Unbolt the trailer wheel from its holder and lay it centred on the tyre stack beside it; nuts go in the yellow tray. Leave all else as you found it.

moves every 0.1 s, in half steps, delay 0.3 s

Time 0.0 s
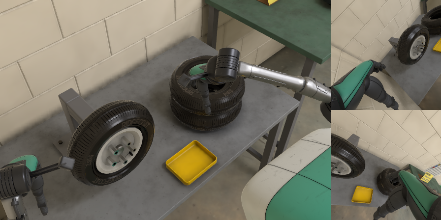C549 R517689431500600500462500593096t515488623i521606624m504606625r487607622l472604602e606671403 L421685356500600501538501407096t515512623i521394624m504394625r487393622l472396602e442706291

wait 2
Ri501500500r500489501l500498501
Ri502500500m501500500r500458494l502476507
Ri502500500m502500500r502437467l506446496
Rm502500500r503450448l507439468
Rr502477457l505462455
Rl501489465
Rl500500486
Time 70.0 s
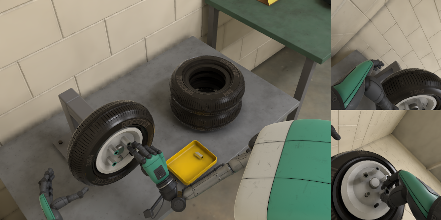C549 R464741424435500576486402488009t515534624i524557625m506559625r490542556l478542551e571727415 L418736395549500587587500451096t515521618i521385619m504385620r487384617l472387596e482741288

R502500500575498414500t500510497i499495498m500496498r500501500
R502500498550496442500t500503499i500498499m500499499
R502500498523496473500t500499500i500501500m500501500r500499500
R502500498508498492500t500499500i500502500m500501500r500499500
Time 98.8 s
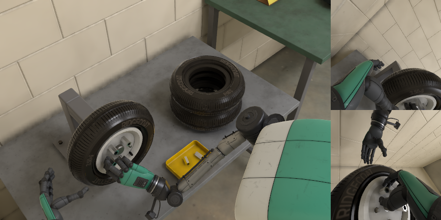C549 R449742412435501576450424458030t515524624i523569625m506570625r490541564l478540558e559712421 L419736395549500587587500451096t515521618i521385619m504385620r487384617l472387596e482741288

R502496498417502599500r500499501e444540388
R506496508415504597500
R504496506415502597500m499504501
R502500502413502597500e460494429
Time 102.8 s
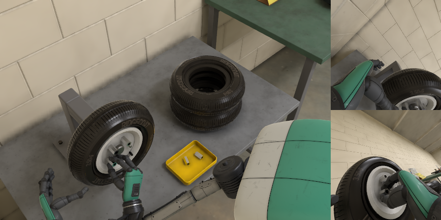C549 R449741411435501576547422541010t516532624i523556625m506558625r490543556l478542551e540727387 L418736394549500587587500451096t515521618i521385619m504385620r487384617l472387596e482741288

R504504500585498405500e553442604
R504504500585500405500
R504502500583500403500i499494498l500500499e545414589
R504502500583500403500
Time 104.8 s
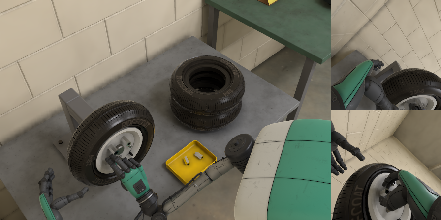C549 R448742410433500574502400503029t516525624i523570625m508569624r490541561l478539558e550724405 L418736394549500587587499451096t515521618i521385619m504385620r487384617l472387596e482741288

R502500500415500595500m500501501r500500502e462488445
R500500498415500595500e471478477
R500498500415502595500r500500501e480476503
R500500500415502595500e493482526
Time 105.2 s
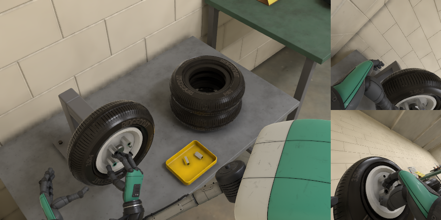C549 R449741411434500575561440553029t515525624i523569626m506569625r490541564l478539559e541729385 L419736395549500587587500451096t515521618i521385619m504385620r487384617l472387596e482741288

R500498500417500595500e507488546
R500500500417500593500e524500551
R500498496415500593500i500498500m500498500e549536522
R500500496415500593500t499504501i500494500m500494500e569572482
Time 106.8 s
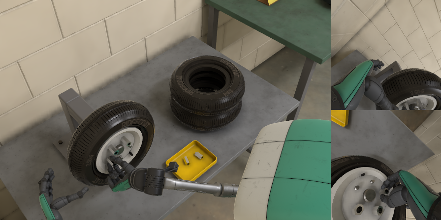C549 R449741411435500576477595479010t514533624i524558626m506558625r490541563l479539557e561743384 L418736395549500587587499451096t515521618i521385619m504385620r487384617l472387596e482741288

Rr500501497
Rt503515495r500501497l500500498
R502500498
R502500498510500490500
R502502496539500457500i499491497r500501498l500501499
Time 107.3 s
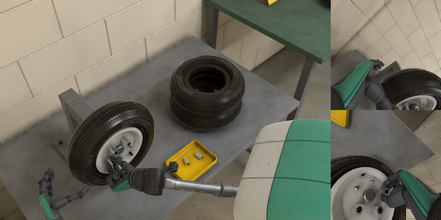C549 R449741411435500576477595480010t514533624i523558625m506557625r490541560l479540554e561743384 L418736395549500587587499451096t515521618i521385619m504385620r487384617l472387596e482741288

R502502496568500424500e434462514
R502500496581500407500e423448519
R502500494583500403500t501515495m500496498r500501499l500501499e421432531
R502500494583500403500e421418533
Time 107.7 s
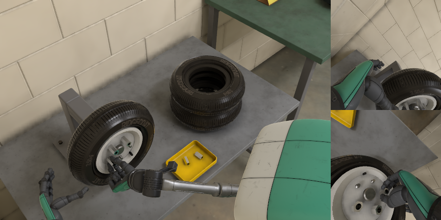C549 R449741411434500576488599490010t515533624i524558625m506557625r490542557l479540552e559742384 L418736395549500587587500451096t515521618i521385619m504385620r487384617l472387596e482741288

R504500500585500405500e428424514
R504498500585502405500t499515495m500498499
R504498500583502405500e467482465
R502496498583502405500e487506464
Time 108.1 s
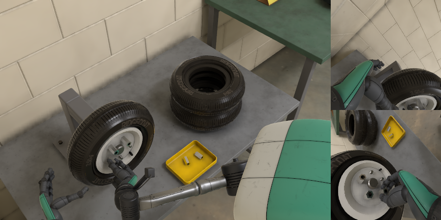C549 R449742411434500575549576543009t517533624i525559626m506555624r490543556l478542551e543729390 L418736395549500587587499451096t515521618i521385619m504385620r487384617l472387596e482741288

R502498498583502405500e503518476
R502498498583500405500e518524495
R502498498583500405500e535526519
R502500498585500405500e547526544
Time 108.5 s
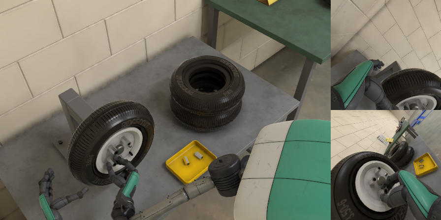C549 R449742411434500575575498566009t515533624i525559626m506556625r490543556l478542551e536723385 L418736394549500587587499451096t515521618i521385619m504385620r487384617l472387596e482741288

R500500498585498407500
R500500498583498407500
R500500498583498405500i497489496e551466604
R500500498583498405500
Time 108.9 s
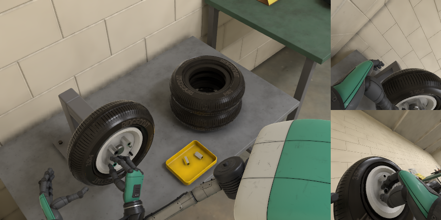C549 R450742411435501576546421541009t515533624i525559626m506556625r490543556l478542551e542728388 L418736395549500587587500451096t515521618i521385619m504385620r487384617l472387596e482741288

R500500498583498405500e547430601
R500502498583498405500
R500502498583498405500e539412579
R500502498583498405500
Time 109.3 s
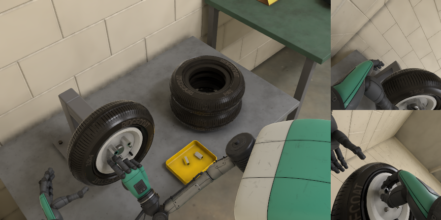C549 R450741411435501576483402487009t514534624i524559626m506557625r490543556l478542551e552723408 L419736395549500587587500451096t515521618i521385619m504385620r487384617l472387596e482741288

R502502498573498416500t502509498i499493498m500497499e516414548
R502502498544498447500t501502500i500499500m500499500
R500502498519500477500t501500500i500501500m500501500
R500502498506500494500t500499500i500502500m500502500
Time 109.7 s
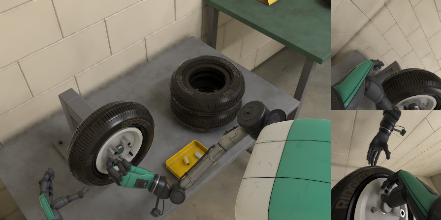C549 R450741411435500576432455442009t513534624i524559626m506557625r490543556l478542551e560706424 L419736395549500587587500451096t515521618i521385619m504385620r487384617l472387596e482741288

R500502500492500508500t501499500i500502500m500502500
R500500502461500543500t501498500i500503500m500502500
R498498502432502576500t501494499i500507499m500507499r500499502l500499501e489580460
R498498500417500595500t501492499i500508499m501510499r500497503l501497503
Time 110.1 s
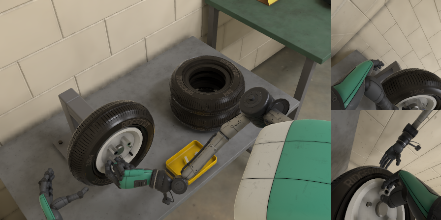C549 R450742410435500576425486435013t513531625i524560626m506559626r490543556l478542551e561698428 L418736395549500587587500451096t515521618i521385619m504385620r487384617l472387596e482741288

R498496500415500599500t501495500i500506500m501509499r500498506l501498505e460590423
R502498498417502599500m501503500r500499504l500499503
R502494498417502601500l500500502e447574396
R502498500415502599500r500500502l500500502
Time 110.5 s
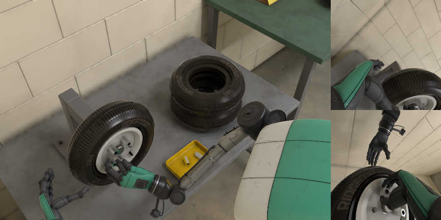C549 R449742411435501576442435451025t514526624i524566625m506566625r490541558l478540552e559711421 L418736395549500587587500451096t515521618i521385619m504385620r487384617l472387596e482741288

R502496500415502599500t500501500e446542388
R506498504415506597500m499500501r500500502
R506496504415504597500m499502501r500500502l501500502
R506502502415502597500r500500502e462498425
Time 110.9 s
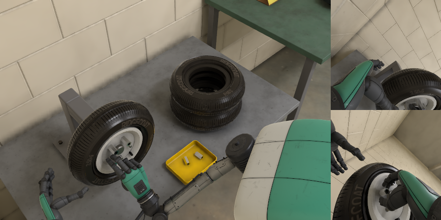C549 R449742410433501574502400503030t515524624i524569626m508569625r490540562l478539556e550726402 L418736395549500587587500451096t515521618i521385619m504385620r487384617l472387596e482741288

R504500500415504597500r500500502e463480461
R502498498415504597500l500500501e472476491
R500498498415502595500e488482514
R502498502417502595500e501484536
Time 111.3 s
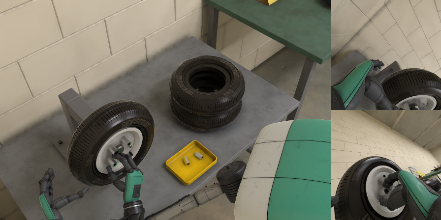C549 R450742411434500575560440553029t515525624i524569626m506569625r490540565l479539558e541729384 L419736395549500587587500451096t515521618i521385619m504385620r487384617l472387596e482741288

R502500502417500593500e514490550
R500502498415500593500
R500500496415500593500t500504500i500495500m500496500e560556500
R502500500415500593500t500505500i500494500m500495500e573574476
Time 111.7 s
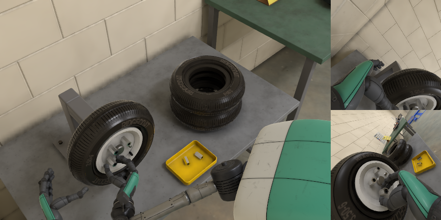C549 R450741411434499575573525564029t515525624i524569626m506569625r490540566l479539559e538725385 L418736395549500587587500451096t515521618i521385619m504385620r487384617l472387596e482741288

R504498504419502593500t500505500i500494500m500495500
R502498504419502595500t500504500i500494500m500495500e582556485
R502498502429500584500t500504500i500494500m500495500
R502500502458498551500t500499500i500494500m500495500
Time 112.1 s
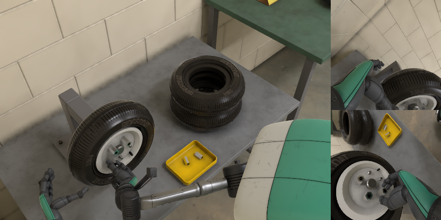C549 R449742410434501575531591526023t515528624i524566626m506566625r490540566l479539559e548734387 L418736395549500587587499451096t515521618i521385619m504385620r487384617l472387596e482741288

Ri500493500m500495500
R500500500500500502500t501504499i499497499m500498499
Rt501511498i499496498m500496498r500500498l500500498
Rt502514496i498495497m500495497r500500497l501500497
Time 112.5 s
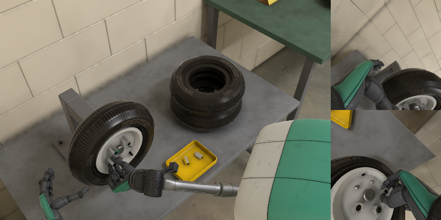C549 R450741411435501576477595480014t515531625i524559626m506561626r490540566l479539559e562743384 L419736395549500587587500451096t515521618i521385619m504385620r487384617l472387596e482741288

Rt501509498i499495498m500496498
Rm500495498r500500497l501501497
R500500498523498473500r500500497e474486511
R498500498554498436500l500500498
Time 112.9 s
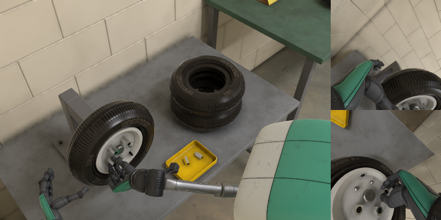C549 R450741411435500576476595480010t515533624i524557626m506560625r490540564l479539558e562743384 L418736395549500587587500451096t515521618i521385619m504385620r487384617l472387596e482741288

R498500500577500413500t500509497r500500497l500500498e422452515
R498498498583500405500t499511497m499496498l500500498e420442517
R498500496583500405500t498512496i498494498m499495498r499501497l500501498e419424531
R500500498583502405500t498513496l500501498e419414527
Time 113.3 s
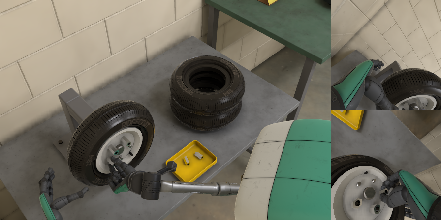C549 R450741411434500575496600496010t516533624i524557625m507559625r491540561l479540555e557740386 L419736395549500587587500451096t515521618i521385619m504385620r487384617l472387596e482741288

R500500502583502405500t497512496i498492497m500495497
R500500502583502403500r500501499l500501499
R500500500583502403500i499493497e479496461
R500500500583502405500e495514466
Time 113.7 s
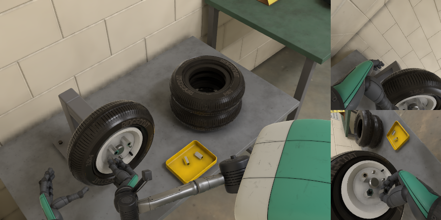C549 R450741410434499575554569548010t517533624i524558626m506559625r490541557l479540552e541726391 L419736395549500587587500451096t515521618i521385619m504385620r487384617l472387596e482741288

R500502500583500405500i499494498m500494498r500501499e511524482
R500502500583500405500e526526507
R502502500583500405500e543528531
R502502502585500405500e556528552
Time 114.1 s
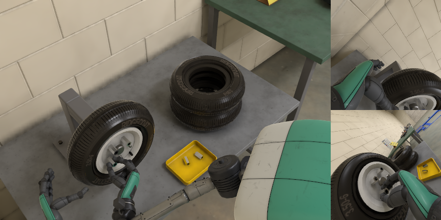C549 R450741411434500575575487565009t516534624i524557625m506560625r490542557l478541551e536723385 L418736394549500587587500451096t515521618i521385619m504385620r487384617l472387596e482741288

R500500502585500405500
R502502500585500405500
R502502502585498405500e554460608
R500502502585498405500
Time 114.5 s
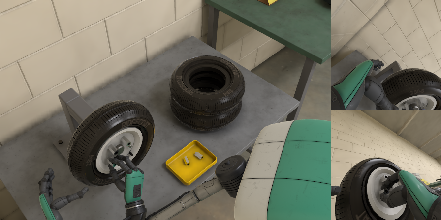C549 R449741410434501575540416536009t515534624i524556625m506560625r490542556l478541551e543729390 L418736394549500587587500451096t515521618i521385619m504385620r487384617l472387596e482741288

R502500502585498405500e551428602
R502500502585498405500
R500500502585498403500e538412577
R502500502583500405500t498511496i499496498r500501500
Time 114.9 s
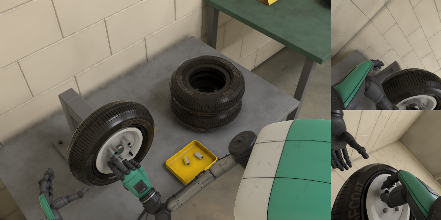C549 R449741410435501576476405480009t515534624i524556625m506560625r490542556l478541551e555723410 L418736395549500587587500451096t515521618i521385619m504385620r487384617l472387596e482741288

R502500500562498430500t499505498i500498499m500497499e513428538
R502500500531498463500t500499500i500501500m500501500r500499500
R500498500510498486500t500499500r500499500
Rt500499500i500502500m500502500
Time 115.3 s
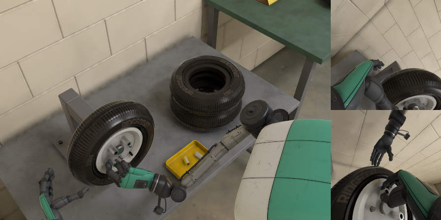C549 R450742410435500576429464440009t515534624i524556625m506560625r490543556l478541551e562707425 L419736395549500587587500451096t515521618i521385619m504385620r487384617l472387596e482741288

R500498500479500525500t500498500i500502500m500502500
R500498500446500562500t500496500i500504500m500504500e493564470
R500502500423500587500t500492500i500511500m500507500r500500503l500500503
R500500498417500597500t500495500r500499504l500499503e464588431
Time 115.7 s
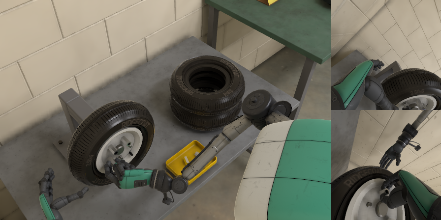C549 R450742410435500576425485435013t515532624i524558625m506561625r490542556l478541551e563701427 L418736395549500587587499451096t515521618i521385619m504385620r487384617l472387596e482741288

R500500496417500597500r500499507l501498506
R500496496417500599500i500502500r500499505e447574404
R502498498417502597500r500499505l500500503
R502498498417502597500i499499500r500500502l500500502e442546388
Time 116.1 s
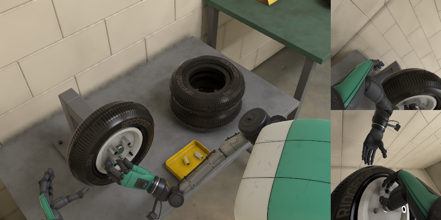C549 R450742411435501576448426457027t515525624i524567625m506568625r490542559l478541553e560716419 L418736395549500587587500451096t515521618i521385619m504385620r487384617l472387596e482741288

R504500500415502597500r500500502
R504496504415502597500m499503501
R504500500415502595500l500500501e453500417
R502500500415502595500e454480447
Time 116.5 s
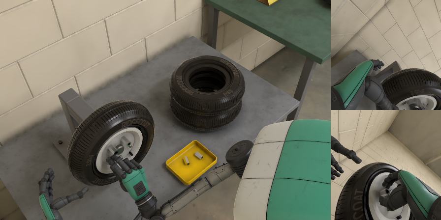C549 R449742410434501575510401510028t515525624i524569625m507566624r490540565l478540558e549729399 L418736394549500587587499451096t515521618i521385619m504385620r487384617l472387596e482741288

R500500498415502595500e463472479
R500498498415502595500e478478503
R502498498415502595500e495486524
R500498500415500595500e505484546
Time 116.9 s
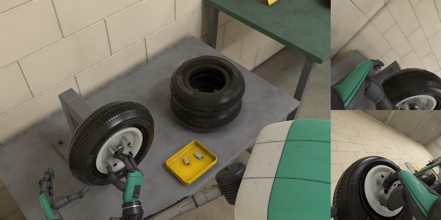C549 R450741411434500575565449557029t515525624i523569625m506569625r490540566l478539559e540729383 L419736395549500587587500451096t515521618i521385619m504385620r487384617l472387596e482741288

R500498500415500593500e522492555
R500498498415500593500m500499500e547534523
R500500498415500593500t500504500i500496500m500495500e569574482
R502500502417500595500
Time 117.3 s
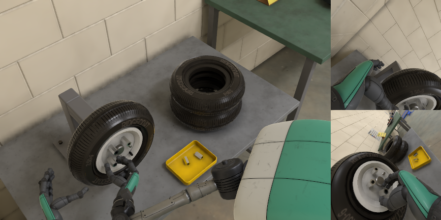C549 R450742410434499576570536561029t515525624i523569625m506569625r490540566l478540559e538725387 L418736395549500587587500451096t515521618i521385619m504385620r487384617l472387596e482741288

R502498504419500595500t500504500i500496500m500495500
R502498504421500593500t500503500i500496500m500495500
R502498502442500568500t500503500i500496500m500495500e562534486
R502500500473500533500t500503500i500496500m500495500
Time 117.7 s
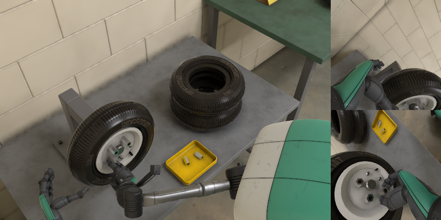C549 R449742410435501576524595519023t515528624i523566625m506565625r490540566l478540559e550736387 L418736394549500587587499451096t515521618i521385619m504385620r487384617l472387596e482741288

R500500498t500503500i500496500m500494499
Rt500503500i500496500m500499499
Rt500499500i500499500m500498499
R500500500525500473500t500505498i500498499m500496498r500500499
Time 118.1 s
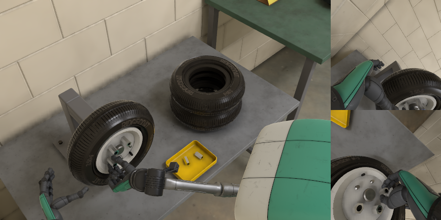C549 R450741411435501576477595479015t515531624i523561625m506560626r490540566l478540559e562743384 L419735395549500587587500451096t515521618i521385619m504385620r487384617l472387596e482741288

R500502500556500436500t501510497i499496498m500494498r500500497l500500497e442468514
R498500498577500413500t501511497l501500497
R500500498581500405500t501511497i499495498m500495498r500500497e423442519
R500500496581500405500t500512496r500500497l501501498e421424531
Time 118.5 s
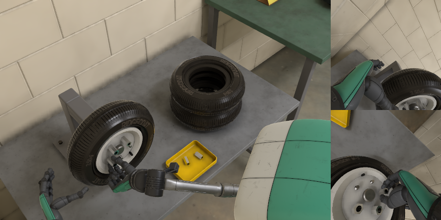C549 R450741411435500576482597485013t515531624i524560625m506559625r490540566l478540559e560742384 L419736395549500587587500451096t515521618i521385619m504385620r487384617l472387596e482741288

R502500500583500405500t499513496i499493498l500500498e421416531
R502498502583502405500t499512496m499496498r500500497l500500498
R502498502583502407500r500500497l500500498
R502496500581502407500l500501498e479496463
